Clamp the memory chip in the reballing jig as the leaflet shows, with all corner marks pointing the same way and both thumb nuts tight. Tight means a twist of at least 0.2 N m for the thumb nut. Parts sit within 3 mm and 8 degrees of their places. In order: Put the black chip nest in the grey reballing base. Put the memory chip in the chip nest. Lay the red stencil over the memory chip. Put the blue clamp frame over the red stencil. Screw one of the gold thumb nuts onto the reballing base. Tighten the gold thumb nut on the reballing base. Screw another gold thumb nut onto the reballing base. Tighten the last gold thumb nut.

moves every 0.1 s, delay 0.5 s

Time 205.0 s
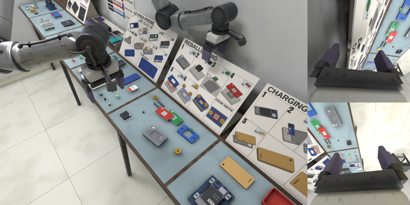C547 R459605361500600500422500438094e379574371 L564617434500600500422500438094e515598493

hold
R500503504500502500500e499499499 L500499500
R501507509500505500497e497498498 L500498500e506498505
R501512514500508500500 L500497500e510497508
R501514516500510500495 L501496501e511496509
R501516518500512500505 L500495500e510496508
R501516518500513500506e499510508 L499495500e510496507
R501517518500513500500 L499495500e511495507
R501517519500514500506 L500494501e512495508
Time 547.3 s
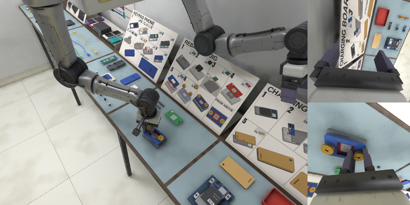C547 R492673374500600500404500529024e416613400 L612603357523593471421500438094e555596429

R500504500500503500500
hold
hold
R499504500500503500500
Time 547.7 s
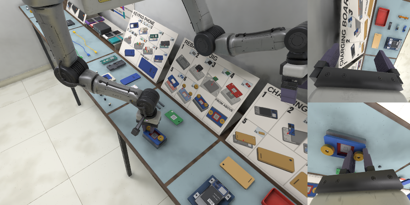C547 R492673374500600500405500532024e416613400 L612603357523593471421500438094e555596429

hold
hold
hold
hold
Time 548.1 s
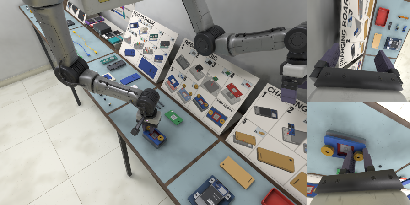C547 R492674374500600500406500533024e416613401 L612603357523593471421500438094e555596429

hold
hold
hold
hold
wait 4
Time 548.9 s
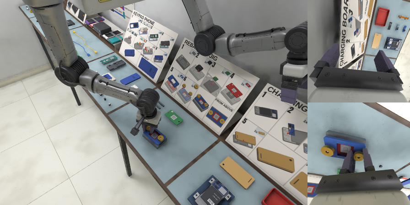C547 R492674374500600500406500535024e416613401 L612603357523593471421500438094e555596429

hold
R499504500500502500500
R499504500500503500500
R500505500500504500500
R500505500500504500500
R500505500500504500500
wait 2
R500505500500503500500
hold
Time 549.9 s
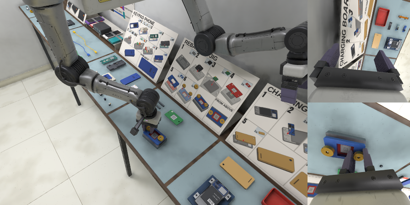C547 R492674374500600500407500537024e417613402 L612603357523593471421500438094e555596429

hold
R500504500499503500500
R500504500499504500500
R500504500500504500500
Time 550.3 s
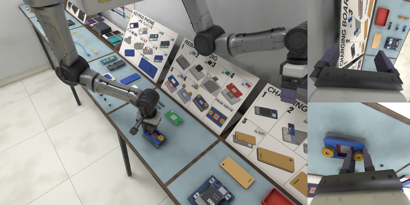C547 R492674374500600501408500539024e417613402 L612603357523593471421500438094e555596429

R500504500500504500500
R500504500500505500500
hold
R500504500500503500500
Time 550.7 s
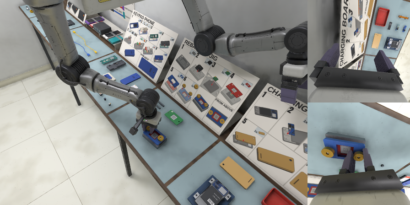C547 R492674374500600500409500541024e417613403 L612603357523593471421500438094e555596429

hold
hold
hold
hold
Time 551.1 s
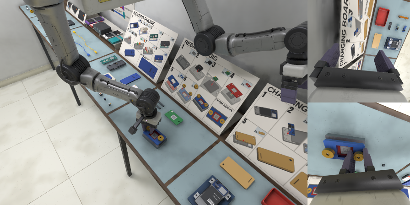C547 R492674374500600500411500545024e417613404 L612603357523593471421500438094e555596429

hold
hold
hold
hold
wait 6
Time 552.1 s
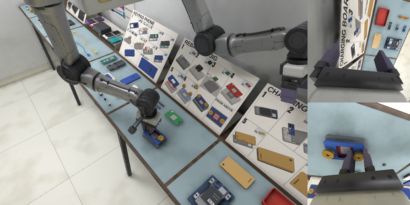C547 R492674374500600500411500546024e417613404 L612603357523593471421500438094e555596429

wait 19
R500504500500502500500
R500504500500503500500
R500504500500504500500
R501504500500505500500
hold
R501504501500503500500
R501504501500503500500
hold
